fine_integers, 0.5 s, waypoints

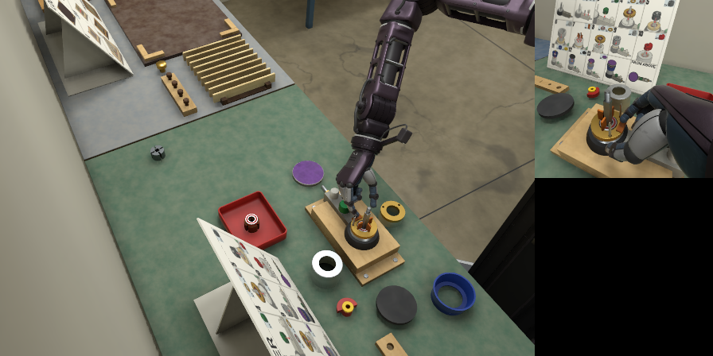R 428 -220 90, -2 59 -81, 100 3 0, 19, tips 13 17 104, 13 62 105, 5 36 63, -8 34 56, -18 33 50. Base. Camera 873 152 861, -31 -54 -78, -87 50 0
42820,-22048,8964,-18220,-18869,-5987,1942,1269,1701,10444,1298,6171,10546,547,3636,6266,-814,3372,5584,-1795,3284,5042,0,0,0

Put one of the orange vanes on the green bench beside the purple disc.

45020,-22328,8887,-18206,-18884,-5963,1942,1274,1697,10502,1298,6170,10544,542,3719,6232,-820,3310,5523,-1765,3357,5002,5,-19,-1
